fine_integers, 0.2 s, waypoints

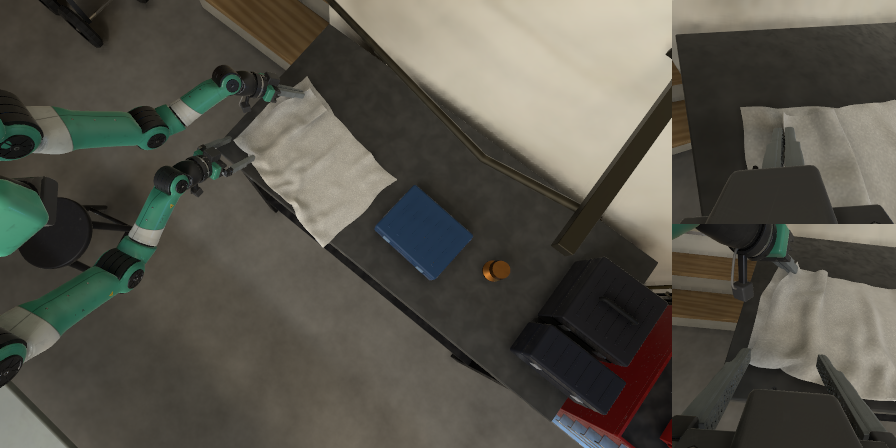R 329 292 72, 52 56 -65, 73 -68 0, 80. L 508 476 32, 73 16 -67, 43 -87 25, 2. Base. Camera 587 -144 1139, 0 19 -98, 100 -6 -1
32941,29207,7206,-23717,-10345,-10883,8000,50759,47586,3165,27096,7930,12568,189,0,0,0

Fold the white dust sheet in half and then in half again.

32954,29222,7267,-23759,-10338,-10872,8000,51369,50609,3618,27479,8501,12310,0,0,9,-5
